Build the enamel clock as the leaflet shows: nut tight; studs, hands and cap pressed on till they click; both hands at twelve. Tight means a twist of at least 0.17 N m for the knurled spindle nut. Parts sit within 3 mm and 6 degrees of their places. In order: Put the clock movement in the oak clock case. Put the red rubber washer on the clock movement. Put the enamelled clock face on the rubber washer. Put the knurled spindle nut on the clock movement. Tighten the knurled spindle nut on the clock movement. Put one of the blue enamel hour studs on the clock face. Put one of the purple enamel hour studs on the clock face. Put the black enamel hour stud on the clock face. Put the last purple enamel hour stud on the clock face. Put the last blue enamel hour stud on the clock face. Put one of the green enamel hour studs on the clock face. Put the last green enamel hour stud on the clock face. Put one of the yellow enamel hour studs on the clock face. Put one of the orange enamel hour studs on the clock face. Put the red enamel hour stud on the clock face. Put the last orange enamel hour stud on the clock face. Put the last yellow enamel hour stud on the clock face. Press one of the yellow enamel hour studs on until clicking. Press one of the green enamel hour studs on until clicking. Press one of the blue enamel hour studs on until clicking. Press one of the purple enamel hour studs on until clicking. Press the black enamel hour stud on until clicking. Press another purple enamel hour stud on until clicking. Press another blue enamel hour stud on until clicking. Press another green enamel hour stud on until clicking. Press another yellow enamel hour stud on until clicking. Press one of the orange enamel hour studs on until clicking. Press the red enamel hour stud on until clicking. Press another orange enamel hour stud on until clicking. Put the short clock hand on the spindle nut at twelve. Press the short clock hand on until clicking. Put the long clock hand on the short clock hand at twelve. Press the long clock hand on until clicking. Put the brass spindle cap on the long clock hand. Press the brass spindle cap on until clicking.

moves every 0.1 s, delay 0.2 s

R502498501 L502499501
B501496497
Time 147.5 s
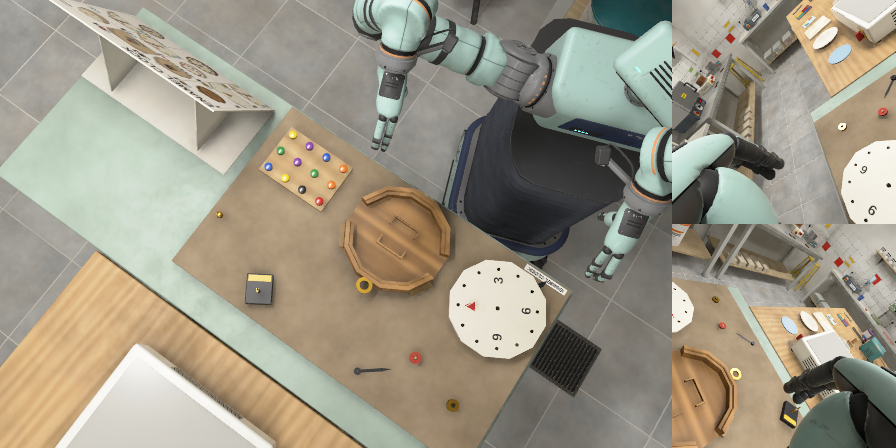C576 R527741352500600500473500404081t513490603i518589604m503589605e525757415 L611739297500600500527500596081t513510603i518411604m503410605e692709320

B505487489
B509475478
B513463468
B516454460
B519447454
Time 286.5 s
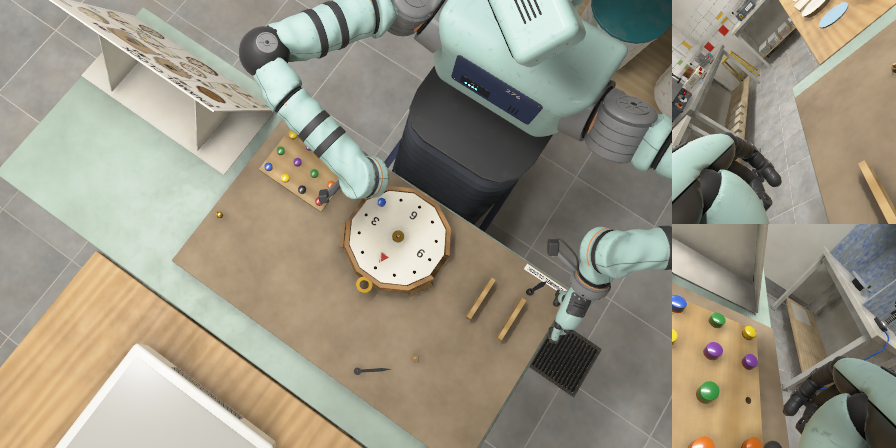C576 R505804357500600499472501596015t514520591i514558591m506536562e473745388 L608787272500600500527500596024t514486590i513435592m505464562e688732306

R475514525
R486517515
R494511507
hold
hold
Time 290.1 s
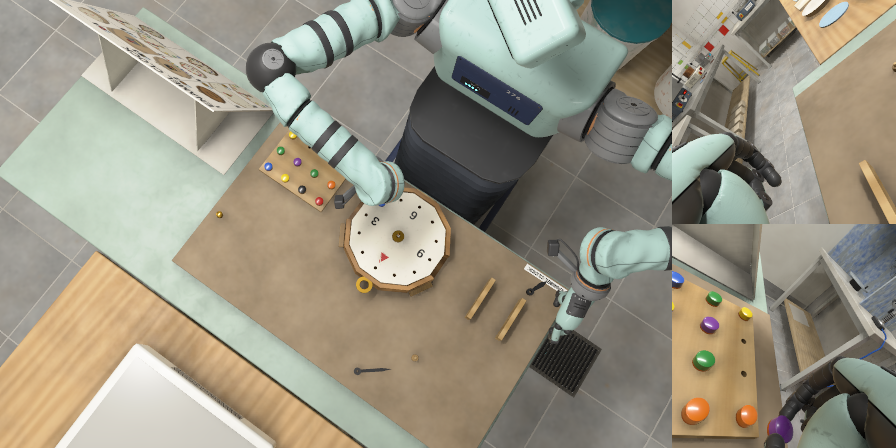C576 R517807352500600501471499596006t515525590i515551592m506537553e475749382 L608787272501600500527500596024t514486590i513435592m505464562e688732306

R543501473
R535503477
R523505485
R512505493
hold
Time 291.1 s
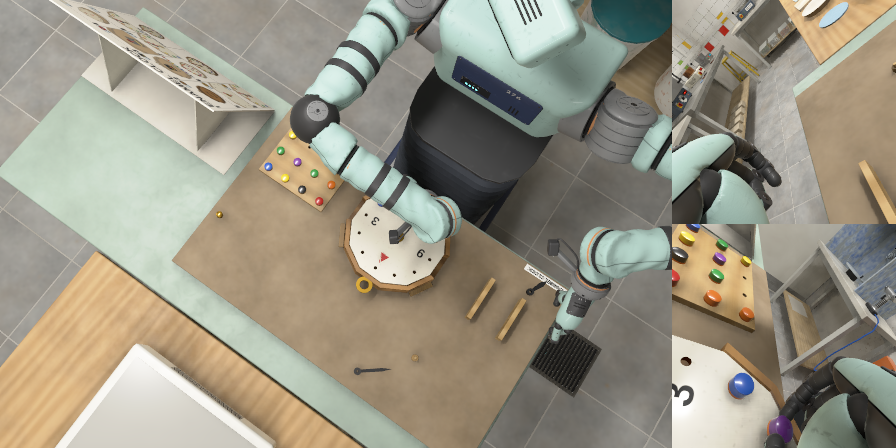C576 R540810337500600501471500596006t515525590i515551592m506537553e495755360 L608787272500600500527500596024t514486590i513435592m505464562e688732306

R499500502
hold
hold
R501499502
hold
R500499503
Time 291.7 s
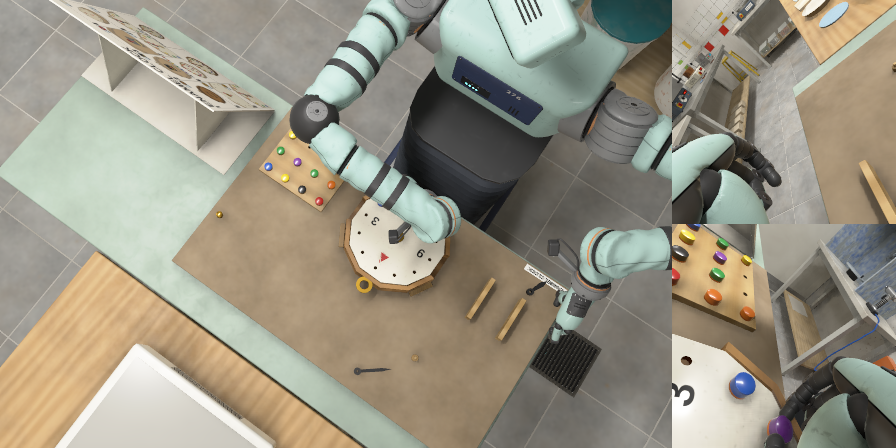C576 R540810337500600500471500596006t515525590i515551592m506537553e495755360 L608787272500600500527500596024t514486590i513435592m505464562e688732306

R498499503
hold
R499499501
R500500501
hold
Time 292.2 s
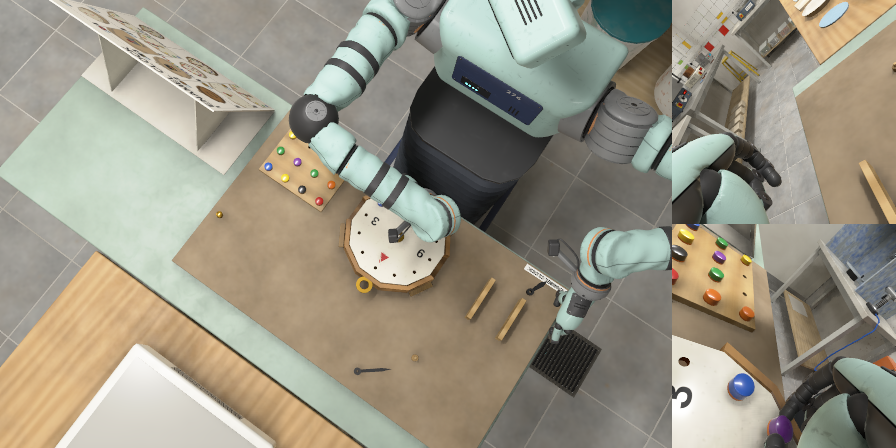C576 R540810338500600500471500596006t515525590i515551592m506537553e495755360 L608787272500600500527500596024t514486590i513435592m505464562e688732306

R500500501
hold
R500500501
hold
hold
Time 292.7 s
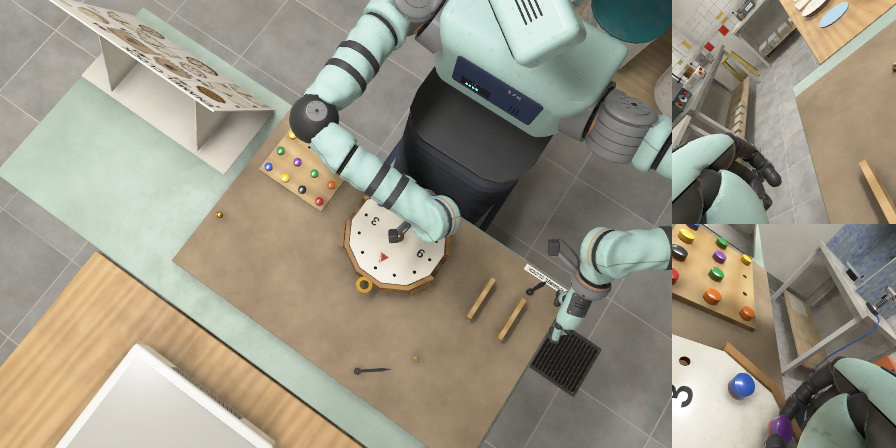C576 R540810338500600500471500596006t515525590i515551592m506537553e495755360 L608787272500600500527500596024t514486590i513435592m505464562e688732306

R500497502t501507498i501492496m500501499
R500495502t501504499i501495497
R500495502
R500495502
hold
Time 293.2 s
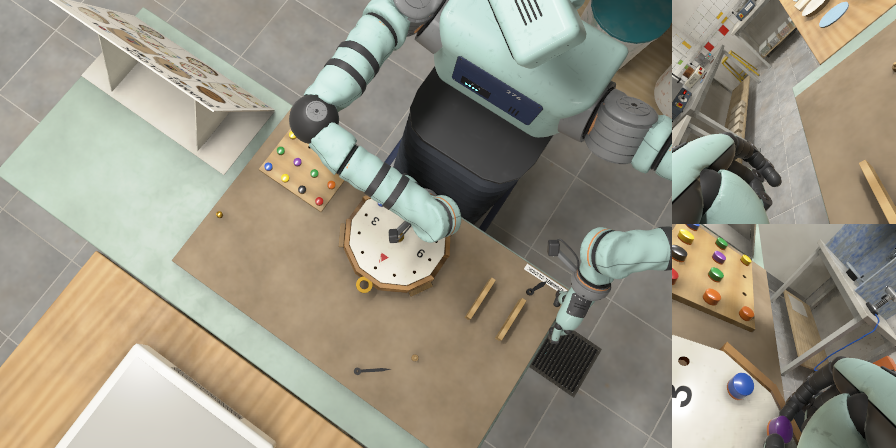C576 R540810338500600500471500596007t515525591i515551592m506538553e495755360 L608787272500600500527500596024t514486590i513435592m505464562e688732306

Rt500505498
Ri501494497
hold
Rt500506498
R500501501
R500503501
R500502500i501493497
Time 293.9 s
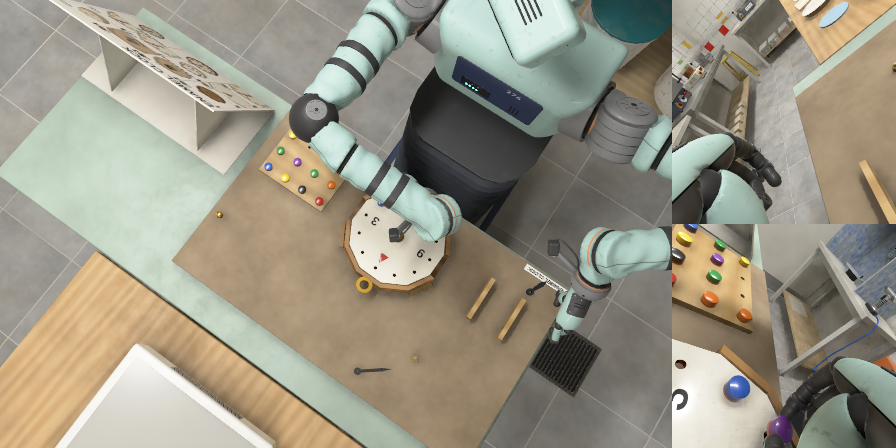C576 R540809338500600500471500596007t515525591i515551591m506538552e495755360 L608787272500600500527500596024t514486590i513435592m505464562e688732306

R501500500
Rt500507497i501493496e502505499
R501499502
R500499503
R499499503i502492496
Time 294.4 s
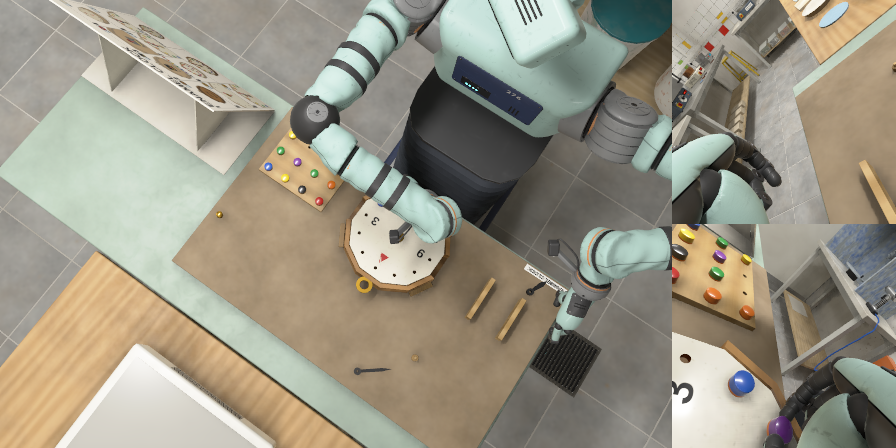C576 R541810337500600500471500596007t515525591i515551592m506538552e495756360 L608787272500600500527500596024t514486590i513435592m505464562e688732306

R498499502t501508497
hold
R498499501
R498499500i501491495
R499499500t501509496
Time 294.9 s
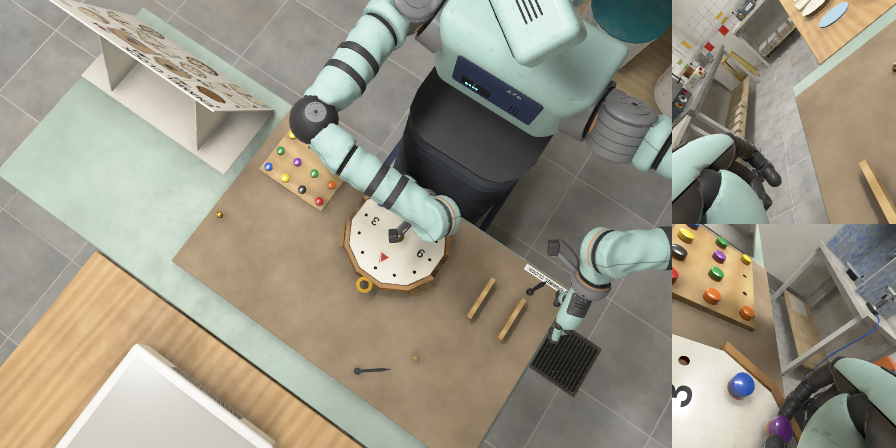C576 R540810338500600500471500596007t515525591i516551592m506538552e495757360 L608787272500600500527500596024t514486590i513435592m505464562e688732306

R500500500t501510496i501490494
R501500500
hold
hold
R500500501
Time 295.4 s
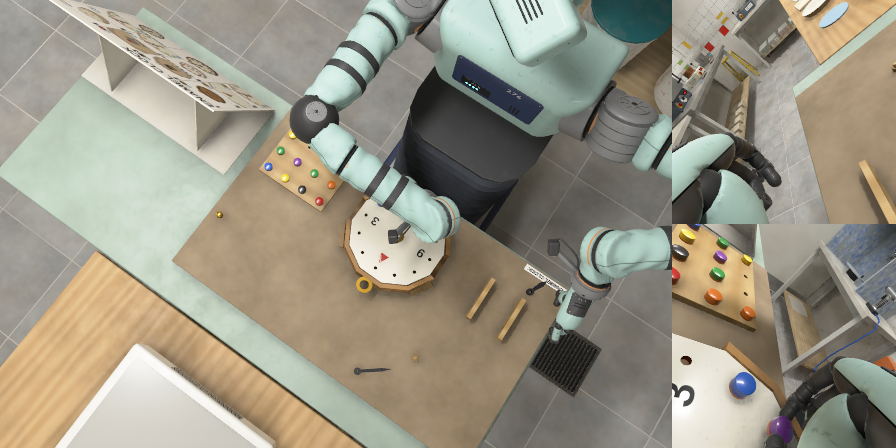C576 R540811337500600500471500596007t515525591i515551591m506538552e495756360 L608787272500600500527500596024t514486590i513435592m505464562e688732306

R500501502
hold
R500500501
hold
hold
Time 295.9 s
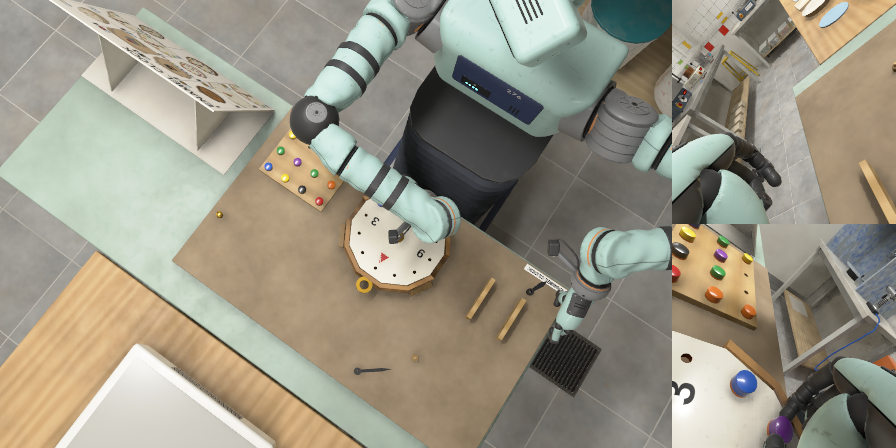C576 R540811337500600500471500596007t515525591i515551591m506538552e495757360 L608787272500600500527500596024t514486590i513435592m505464562e688732306

Rt501505498i501494497
Rt500501500i500499500
Rt500499500i500501500
Rt500498500i500502500
Rt500497500i500502500
Rt499496501i499503500
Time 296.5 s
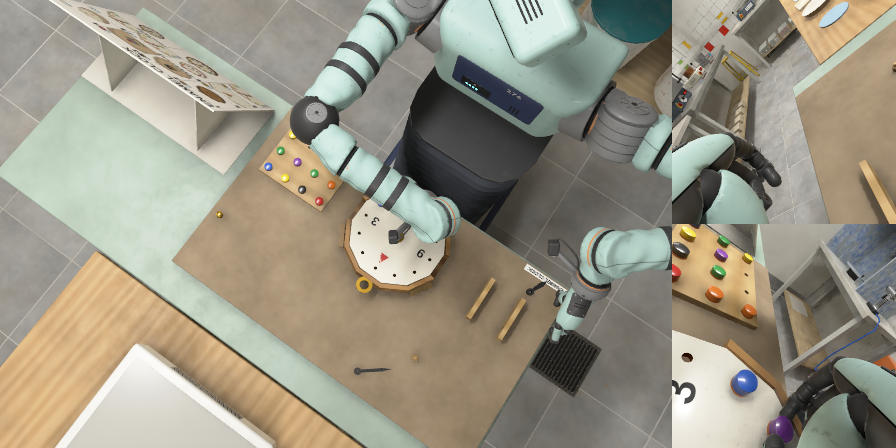C576 R540811337500600500471500596008t515524591i515551592m506538552e495757360 L608787272500600500527500596024t514486590i513435592m505464562e688732306

R500499502t499496500i499506500m500499504
Rt499498500m500499505
Rm500500505
Rm500500505
R499494501m500500504
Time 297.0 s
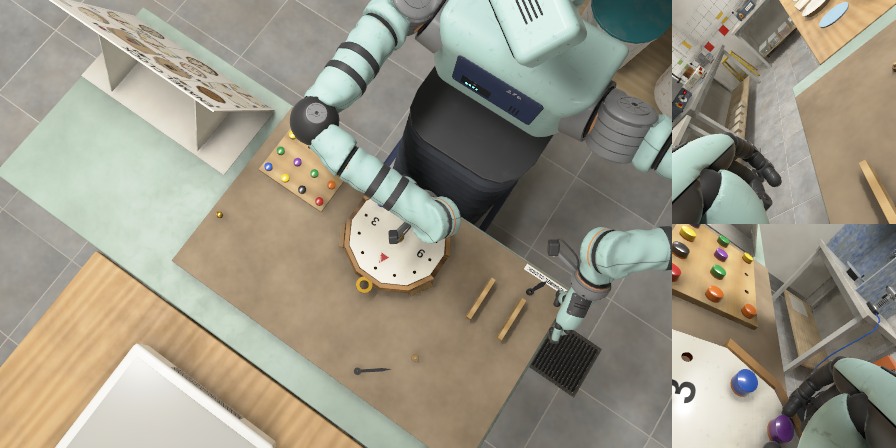C576 R540811337500600500471500596015t514520591i514557592m506537555e495757360 L608787272500600500527500596024t514486590i513435592m505464562e688732306

R498484501m500499504
R488481503
R471487506
R458493508
R452497507
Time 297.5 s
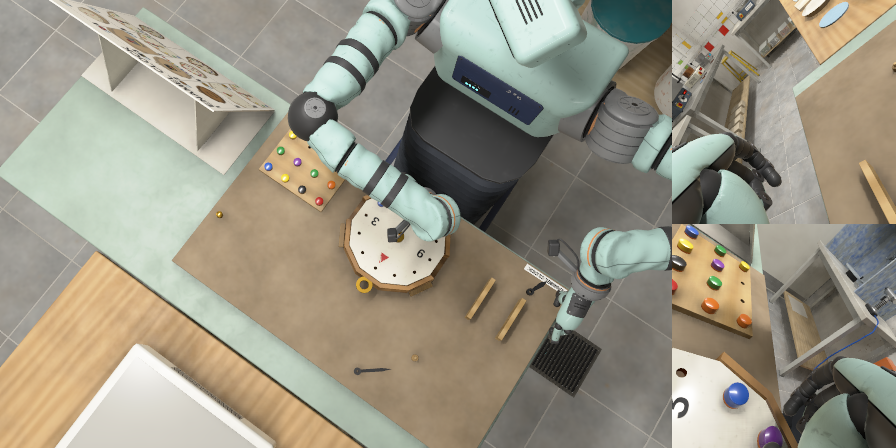C576 R538806337500600500471500596016t514520591i514559592m506537562e493753362 L608787272500600500527500596024t514486590i513435592m505464562e688732306

R451498507
R452499508500500501500
R452499508
R451498507e485491524
R452501507
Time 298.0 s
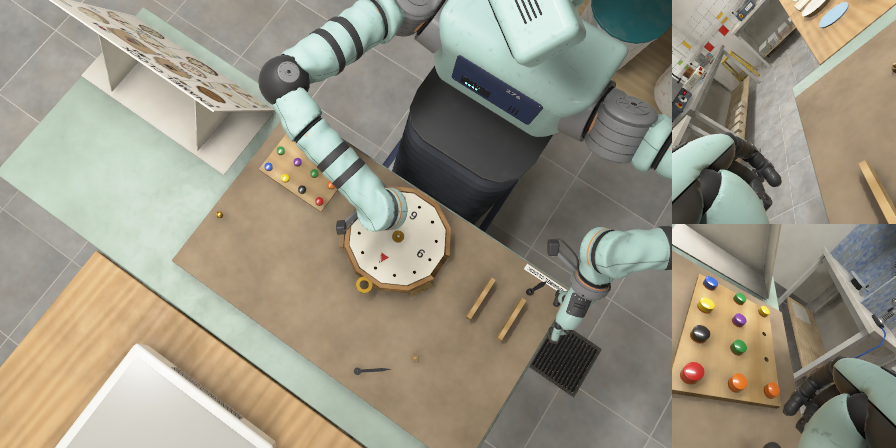C576 R510805341500600500472500596015t514520591i514559592m506537562e479743378 L608787272500600500527500596024t514486590i513435592m505464562e688732306

R455507507
R464512506
R478515505
R490512504
R497505502
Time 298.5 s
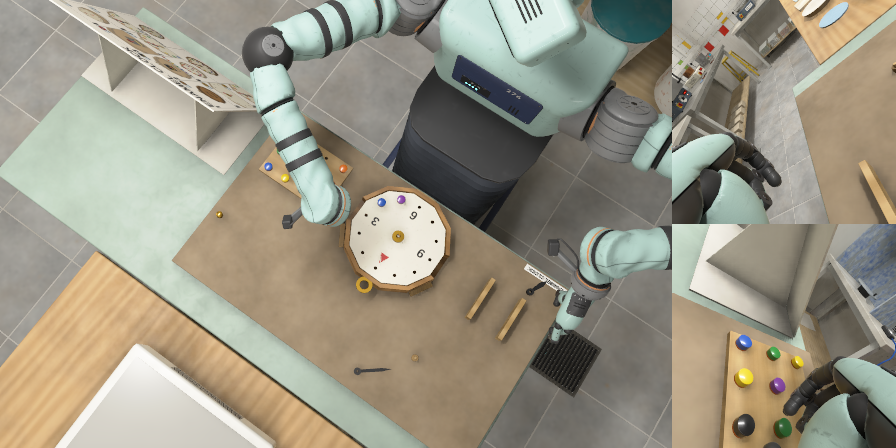C576 R488809344500600500472500596015t514520591i514559592m506537562e474743386 L608787272500600500527500596024t514486590i513435592m505464562e688732306

hold
hold
R501505502
R502511502
R502512501
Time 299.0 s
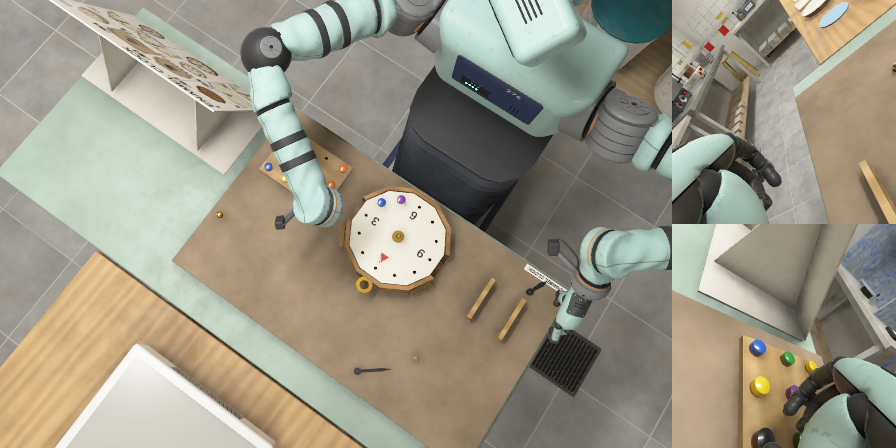C576 R486812344500600500472500596015t514520591i514559592m506537562e474744387 L608787272500600500527500596024t514486590i513435592m505464562e688732306

R501510501
R501505501
hold
hold
hold
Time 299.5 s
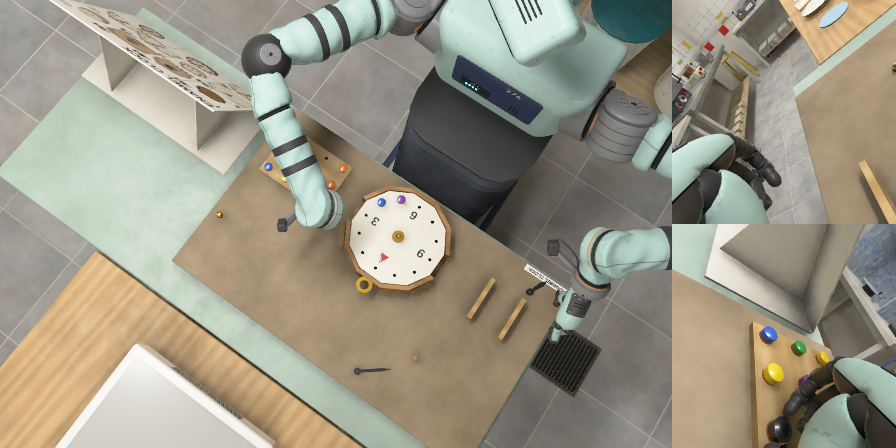C576 R487817344500600500472499596015t514520591i514559592m506537562e473748386 L608787272500600500527500596024t514486590i513435592m505464562e688732306

Rt501505500i501495500
hold
Ri501495500
Ri500495500
Rt500502500i500495500
Ri500499500
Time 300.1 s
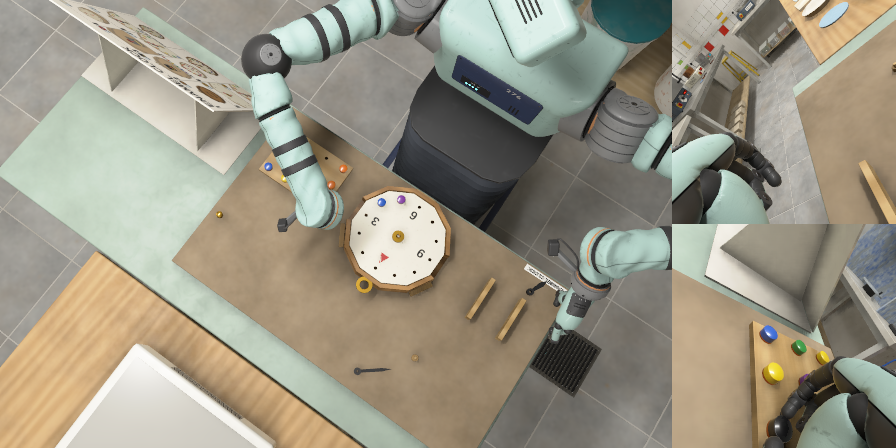C576 R487817344500600500472500596009t514524591i515554592m506537562e473748386 L608787272500600500527500596024t514486590i513435592m505464562e688732306

Rt500501498i501497498
Rt500505497i501494497m500500497
Rt501508496i502491495
hold
Rt501510496i502490495m500500497
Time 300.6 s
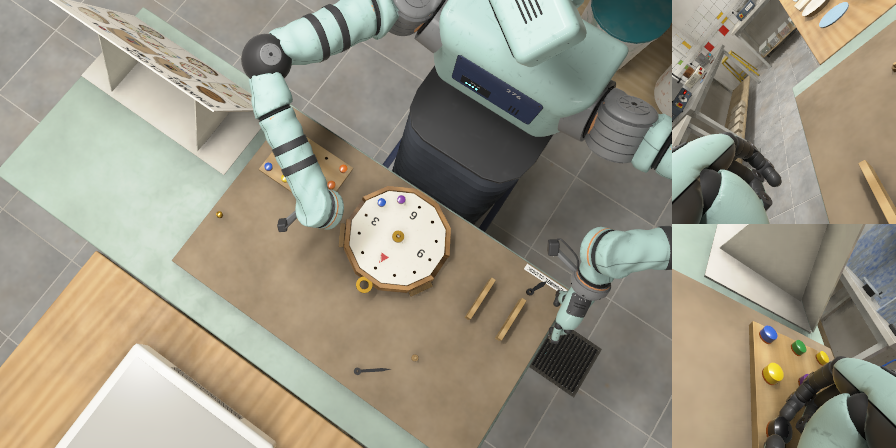C576 R487817344500600500472500596007t514525590i515551591m506537562e473748386 L608787272500600500527500596024t514486590i513435592m505464562e688732306

R500492501t500505498i500494498
R500481502t501504499m500500497
R507472500m500500497
R521469498t501504498
R535476494t500505498m500500498
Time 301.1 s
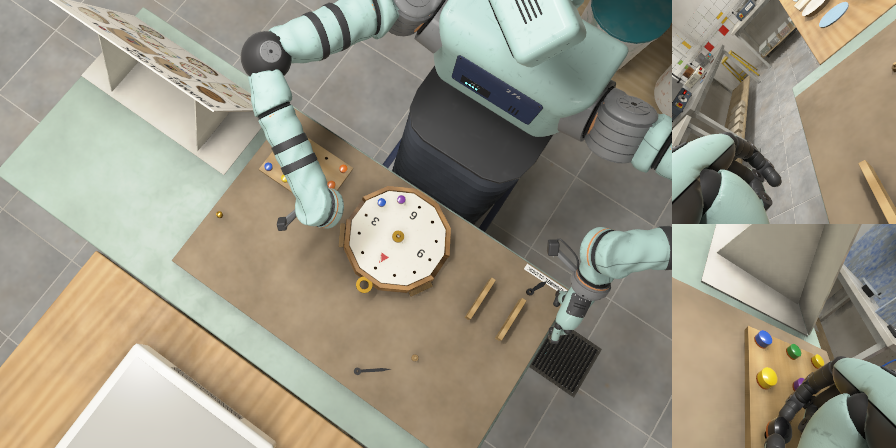C576 R487814345500600500471500596006t514525590i515551592m506537557e473745386 L608787272500600500527500596024t514486590i513435592m505464562e688732306

R545491490t500506497i501493496m500501498
R550499489t500507497e515514472
R553500491t501508496i502491495
R553499492t501510496i502490495
R553498492t501511495i502489494
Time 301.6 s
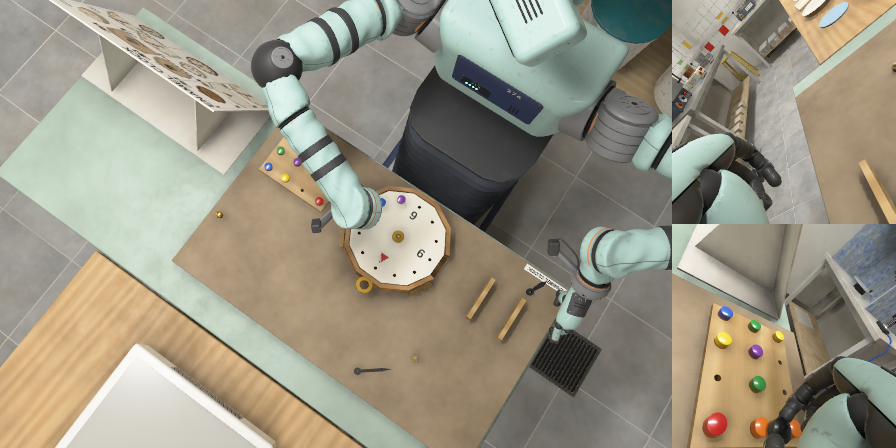C576 R506805340499600500471499596007t515525591i515551592m506538553e479743377 L608787272500600500527500596024t514486590i513435592m505464562e688732306

R553499492
R554499491
R551500492
R546502494
R534505497
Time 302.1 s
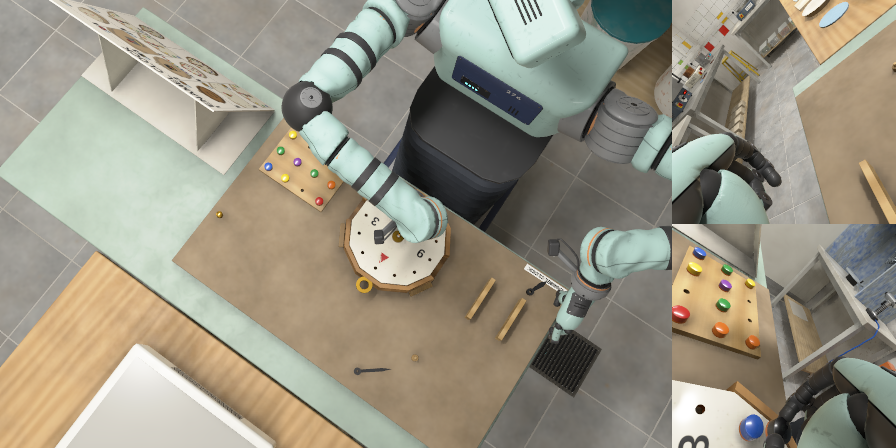C576 R536805335499600501471499596007t515525591i515550592m506538553e494749361 L608787272500600500527500596024t514486590i513435592m505464562e688732306

R517511500
R505511502t501509496i502491495m500500499
R500505502t500505498i501494497
Rt500504498i501495497
hold
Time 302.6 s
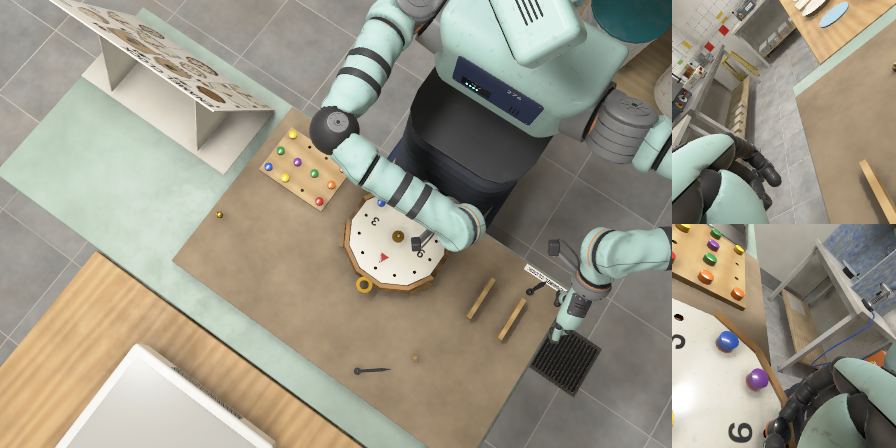C576 R550809333499600501471499596007t515525591i515551592m506538553e504755355 L608787272500600500527500596024t514486590i513435592m505464562e688732306

hold
R500499502
R499500502
R499500501
hold
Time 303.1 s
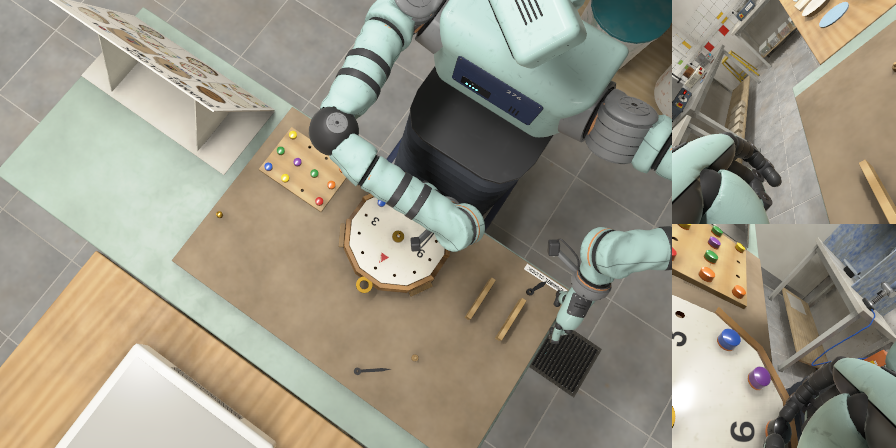C576 R550809333500600500471499596007t515525590i515551592m506538552e504756355 L608787272500600500527500596024t514486590i513435592m505464562e688732306

R501499501
R502499502
R501499503
R499499503
R498499502
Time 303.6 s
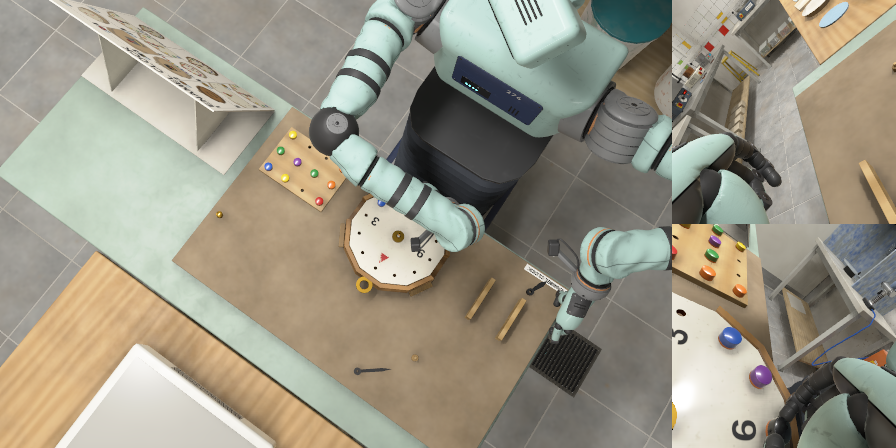C576 R551810333500600500472500596007t515525590i515551592m506538552e504756354 L608787272500600500527500596024t514486590i513435592m505464562e688732306

R498499501
R499500501
R501500501
R501500501
R500500501
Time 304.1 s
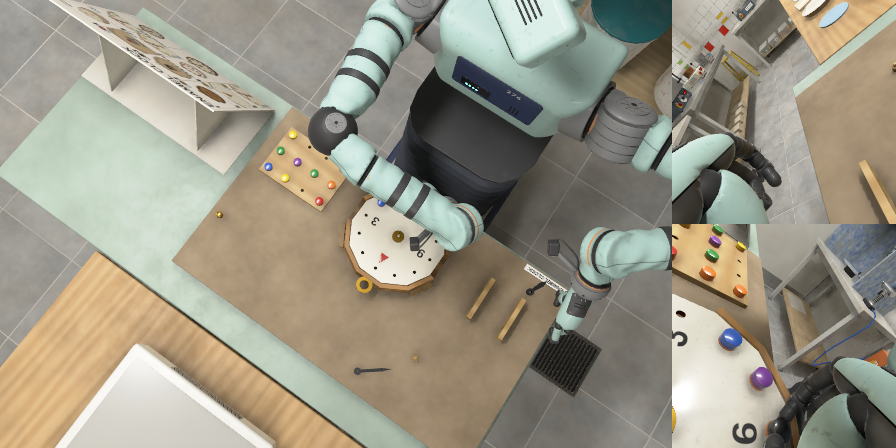C576 R550810334500600500472500596007t515525590i515551592m506538552e504756355 L608787272500600500527500596024t514486590i513435592m505464562e688732306

R500500502
hold
hold
Rt500503499i501496498
Rt500501500i500499500
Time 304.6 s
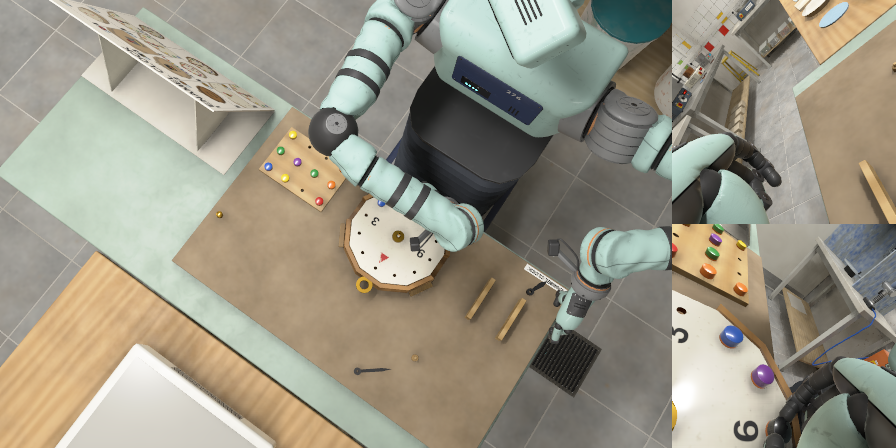C576 R550811334500600500472500596007t515525590i515551592m506538552e504756355 L608787272500600500527500596024t514486590i513435592m505464562e688732306

Rt500499500i500501500
Rt500498500
Rt500498500i500502500
Rt500497500i500503500
Rt499495500i499507500m500500502
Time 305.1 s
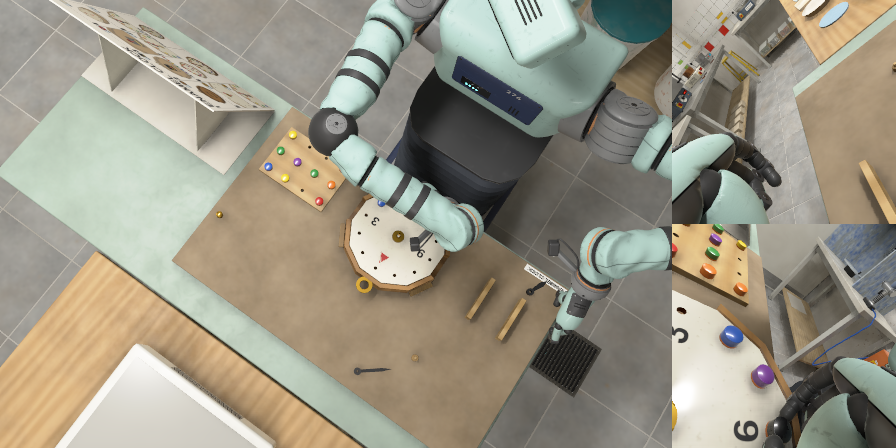C576 R550811334500600500472500596009t515523591i515552592m506538552e504756355 L608787272500600500527500596024t514486590i513435592m505464562e688732306

Rt499497500i499505500m500499505
Rt499499500m500499507
Rm500499506
R499497501t500501500m500500505
R498488502
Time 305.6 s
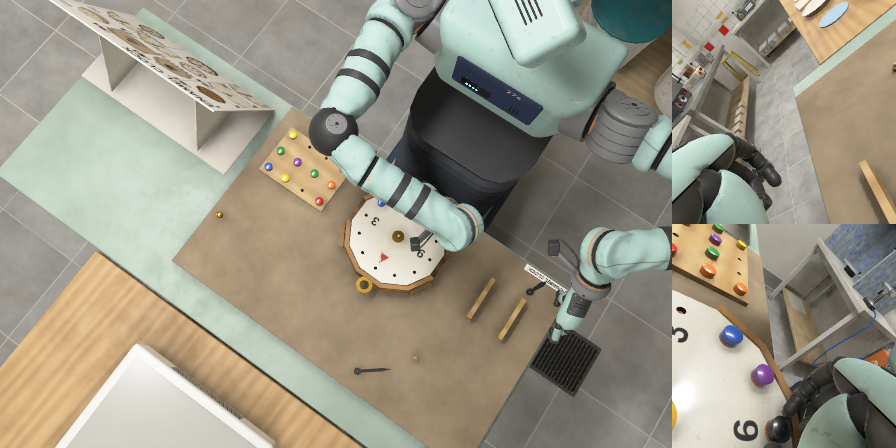C576 R550811334500600500471500596015t514519591i514558592m506537558e504756355 L608787272500600500527500596024t514486590i513435592m505464562e688732306

R494480505
R478484511
R461492517
R453496521
R450498521m499500501
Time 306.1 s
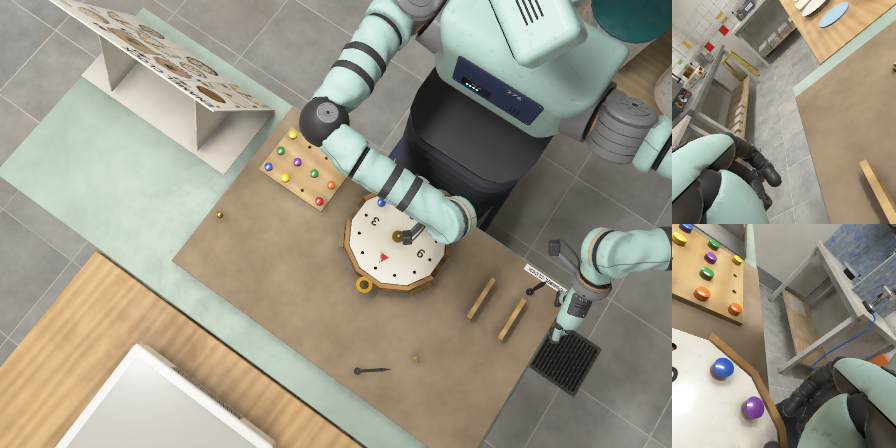C576 R544805336500600500472500596015t514520591i514558592m506537562e499752357 L608787272500600500527500596024t514486590i513435592m505464562e688732306

R450499521
R451499522
R451499521
R451498521
R451499521
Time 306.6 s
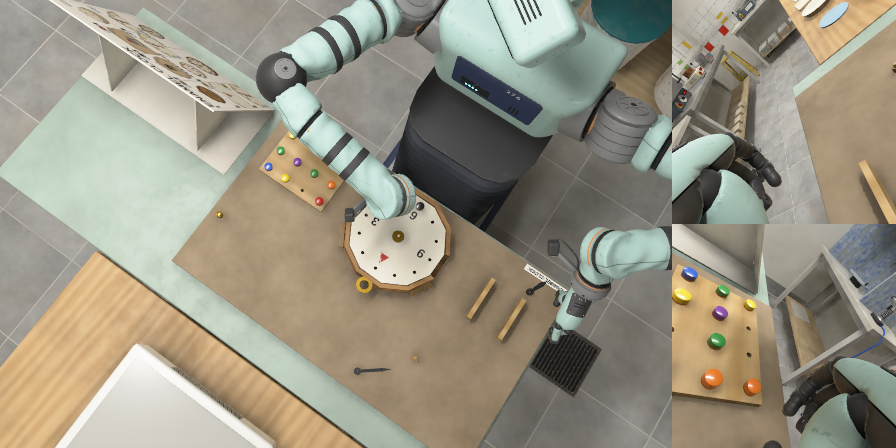C576 R514805348500600500472500596014t514520591i514558592m505537562e478744379 L608787272500600500527500596024t514486590i513435592m505464562e688732306

R452502521e484494535
R454506521
R457510519
R470513513
R483514508
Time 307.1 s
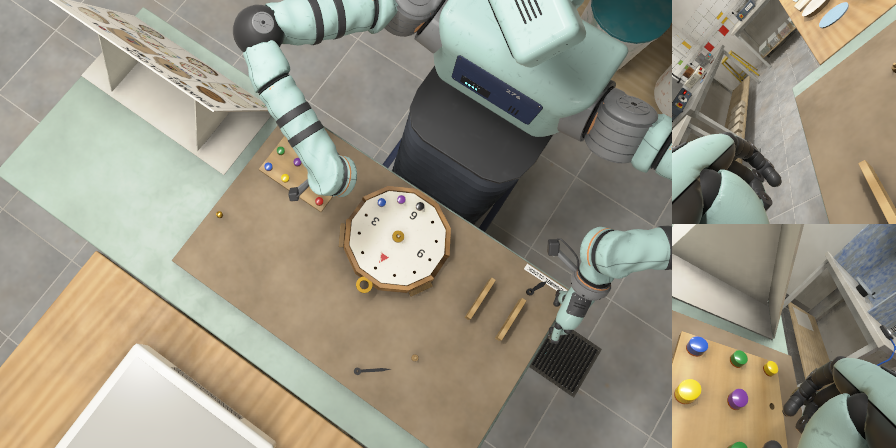C576 R491807358500600500472500596014t514520591i514558592m505537562e470740395 L608787272500600500527500596024t514486590i513435592m505464562e688732306

R493509504
R498502502
hold
hold
R500506501
R500512501499501500500
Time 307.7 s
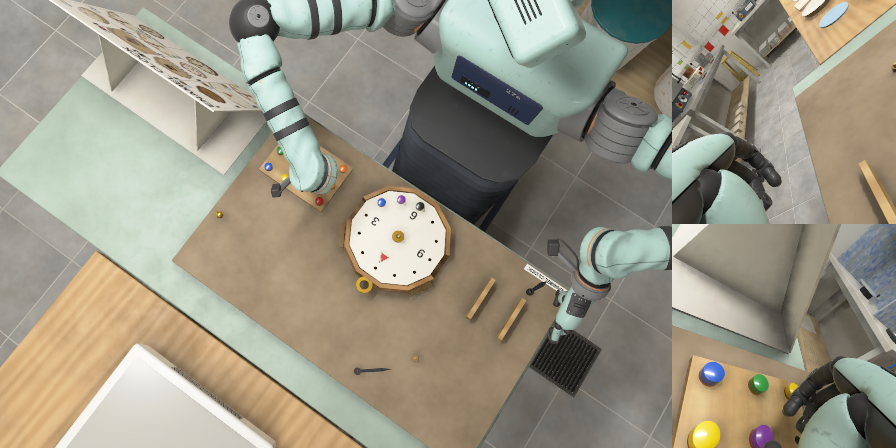C576 R484812360500600500472500596014t514520591i514558592m505537562e468742401 L608787272500600500527500596024t514486590i513435592m505464562e688732306

R500513502
R501510502
R501505502
hold
hold
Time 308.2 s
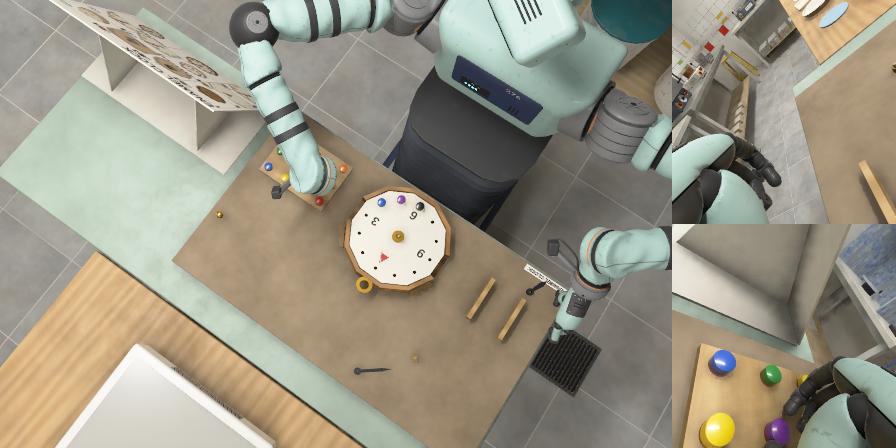C576 R484817361500600500472500596014t514520591i514558592m505537562e468745400 L608787272500600500527500596024t514486590i513435592m505464562e688732306

Rt500503500i500497500
Rt501505500i501495500
Ri501495500
Ri500495500
Rt500502500i500495500
Rt499497500i500495500
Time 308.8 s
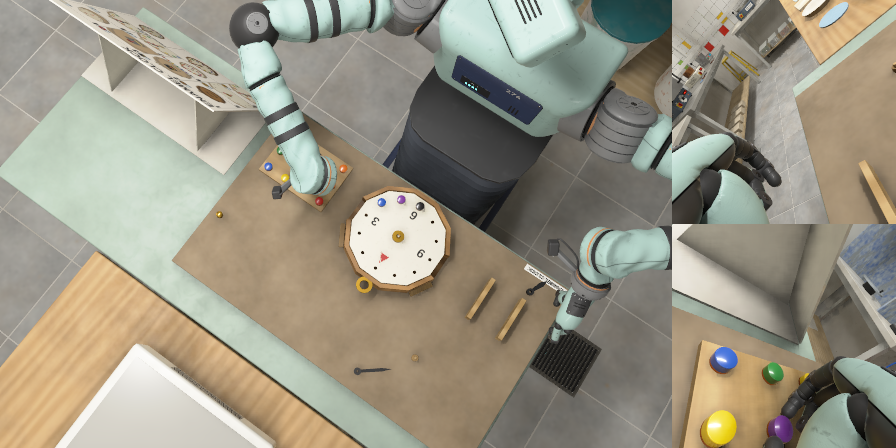C576 R484818361500600500472500596009t515524591i515554592m505537562e468746400 L608787272500600500527500596024t514486590i513435592m505464562e688732306

Rt500500499i501497499
Rt500505497i501495496m500500498
Rt501511495i502492494m501500497
hold
Rt501511496i502490495m500500497
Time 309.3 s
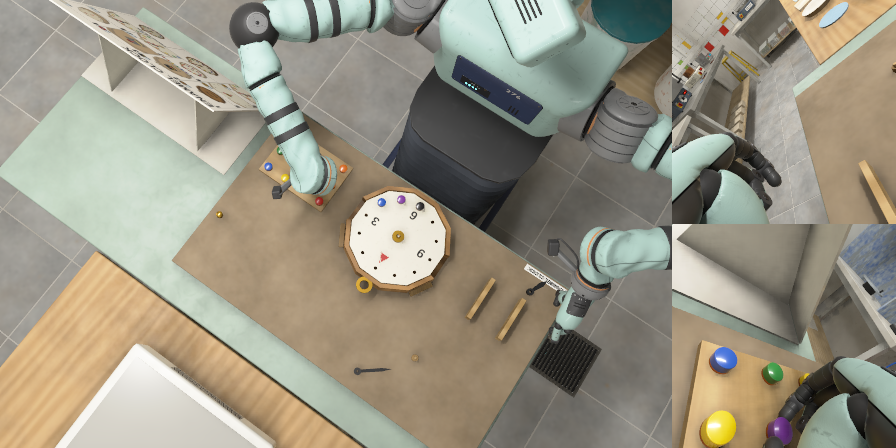C576 R484818361500600500472500596007t514524590i515550592m505537562e468746400 L608787272500600500527500596024t514486590i513435592m505464562e688732306

Rm500500497
Rt501507497i501493497
Rt501504498i500495498m500500497
hold
R500497501m500500498
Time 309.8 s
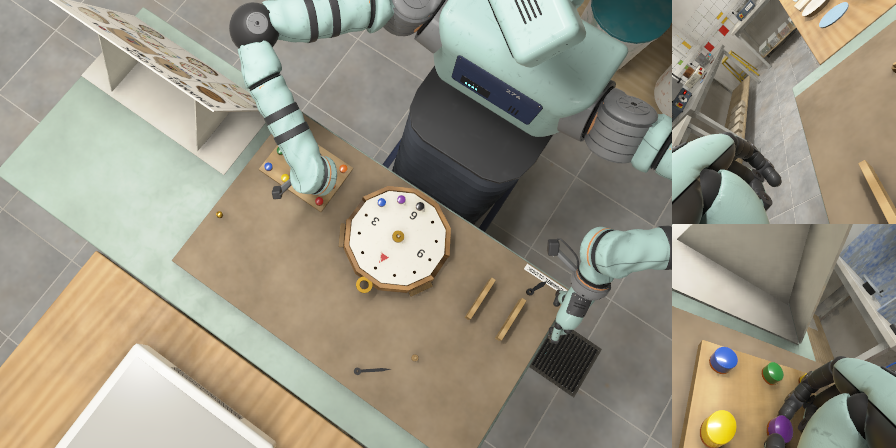C576 R484818361500600500472500596006t515525590i516551592m505537557e468746400 L608787272500600500527500596024t514486590i513435592m505464562e688732306

R501487501m500500498
R504476500
R515472494500501500500
R529473487500502500500t500505498m500501499
R540483480500503500500t500506498i501493497
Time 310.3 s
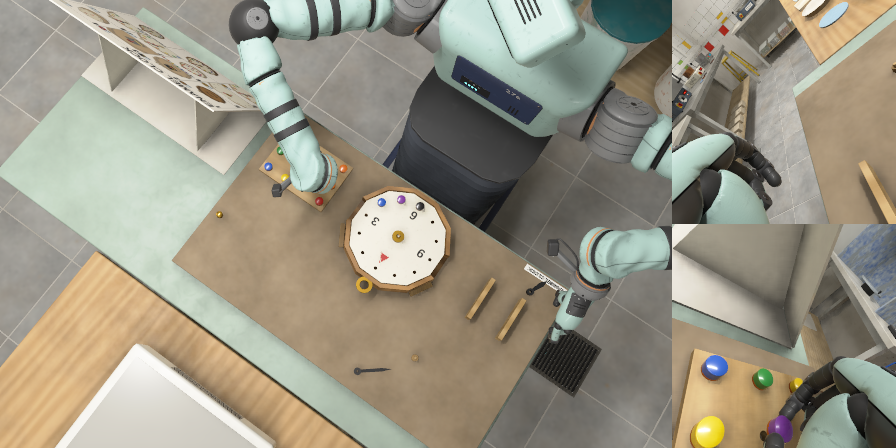C576 R485813361500600499472501596006t515525590i515551592m505537554e468742401 L608787272500600500527500596024t514486590i513435592m505464562e688732306

R547493476500504500500t500507497i501492496m500501499
R550499475500504500500t501508497i502491496
R550501476500504499500t501509496i502490495
R550501477500505499500t501510495e523520461
R550500477500505499500e527521461
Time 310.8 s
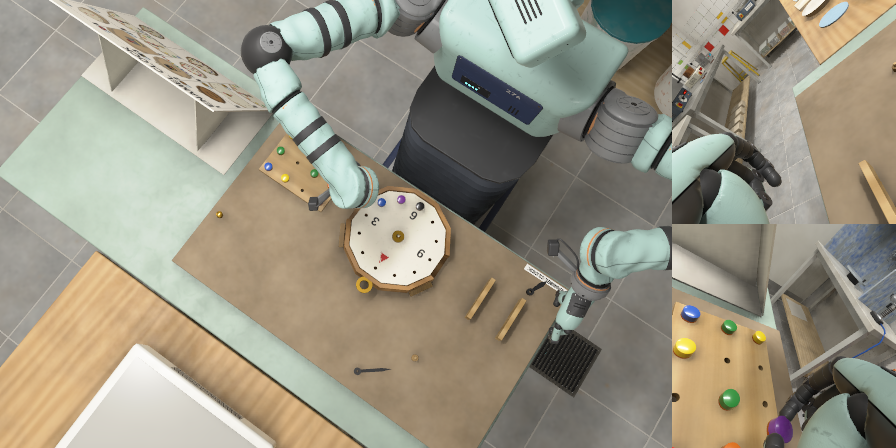C576 R506805350499600500478500598007t515525590i515551592m505538553e475743384 L608787272501600500527500596024t514486590i513435592m505464562e688732306

R550498476499504499500i502490494
R551497475499504499500
R551497476499504499500
R550499477499504500500
R547500478499504500500
